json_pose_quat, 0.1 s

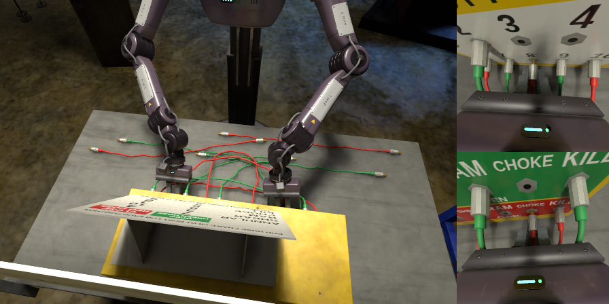R 670 -153 66, 64 0 -77, 1 -100 0, 16. L 669 219 69, 56 21 -80, 1 -97 -25, 16. Base. Camera 1024 102 956, -54 -9 -84, -15 99 -1
{"right": {"position": [0.670, -0.153, 0.066], "rotation": [0.001, -0.940, -0.003, -0.341], "gripper": 0.016}, "left": {"position": [0.669, 0.219, 0.069], "rotation": [0.122, -0.948, 0.032, -0.291], "gripper": 0.016}, "base": [0.000, 0.000, 0.000]}

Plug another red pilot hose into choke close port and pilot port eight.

{"right": {"position": [0.679, -0.153, 0.066], "rotation": [0.002, -0.939, -0.002, -0.343], "gripper": 0.000}, "left": {"position": [0.679, 0.219, 0.069], "rotation": [0.121, -0.947, 0.032, -0.295], "gripper": 0.000}}
